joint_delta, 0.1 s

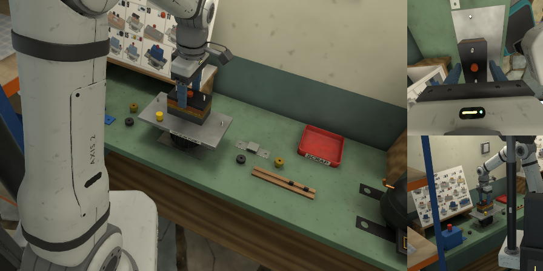R joints -65 13 112 0 55 -86, 251 410 166, 0 0 -100, -49 -87 0, 66. Torso joints 455. Base. Camera 206 -188 648, 11 68 -72, 99 -8 8

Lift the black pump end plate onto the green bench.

R501499501501500499481 B500500500
